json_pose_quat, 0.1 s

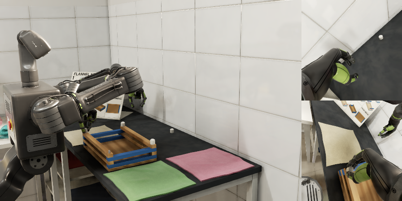R 266 135 90, 0 0 -100, 71 71 0, 10, tips 15 31 124, 23 56 125, 5 57 125, -10 43 56, -22 42 51. L 620 289 128, 0 0 -100, -99 14 0, 32, tips 15 -23 124, 23 -70 125, 6 -70 125, -10 -40 66, -21 -39 60. Base. Camera -204 -1356 549, 47 86 -21, 87 -49 -3
{"right": {"position": [0.266, 0.135, 0.090], "rotation": [0.001, -0.382, -0.924, 0.001], "gripper": 0.010, "thumb": [0.015, 0.031, 0.124], "index": [0.023, 0.056, 0.125], "middle": [0.005, 0.057, 0.125], "ring": [-0.010, 0.043, 0.056], "little": [-0.022, 0.042, 0.051]}, "left": {"position": [0.620, 0.289, 0.128], "rotation": [0.001, 0.655, -0.756, 0.002], "gripper": 0.032, "thumb": [0.015, -0.023, 0.124], "index": [0.023, -0.070, 0.125], "middle": [0.006, -0.070, 0.125], "ring": [-0.010, -0.040, 0.066], "little": [-0.021, -0.039, 0.060]}, "base": [0.000, 0.000, 0.000]}

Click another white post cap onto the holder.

{"right": {"position": [0.266, 0.135, 0.094], "rotation": [0.001, -0.383, -0.924, 0.001], "gripper": 0.000, "thumb": [0.019, 0.054, 0.115], "index": [0.021, 0.043, 0.120], "middle": [0.005, 0.048, 0.120], "ring": [-0.010, 0.044, 0.056], "little": [-0.021, 0.042, 0.051]}, "left": {"position": [0.619, 0.288, 0.129], "rotation": [0.000, 0.655, -0.756, 0.002], "gripper": 0.033}}
